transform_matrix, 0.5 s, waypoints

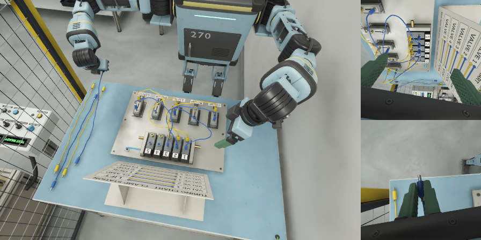R 248 -530 148, -53 -8 -84, -13 99 -1, 11. L 619 75 344, -9 -37 -93, 97 -25 1, 110. Base. Camera 943 -26 911, -51 -7 -86, -15 99 1
right matrix: -0.837 -0.131 -0.531 0.248 -0.106 0.991 -0.078 -0.530 0.537 -0.008 -0.844 0.148; gripper: 0.011
left matrix: 0.238 0.967 -0.087 0.619 0.894 -0.253 -0.370 0.075 -0.380 0.010 -0.925 0.344; gripper: 0.110
base: 0.000 0.000 0.000

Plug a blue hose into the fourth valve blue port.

right matrix: -0.891 -0.229 -0.391 0.237 -0.210 0.973 -0.092 -0.523 0.402 0.000 -0.916 0.233; gripper: 0.000
left matrix: 0.238 0.967 -0.087 0.619 0.894 -0.253 -0.369 0.075 -0.379 0.010 -0.925 0.344
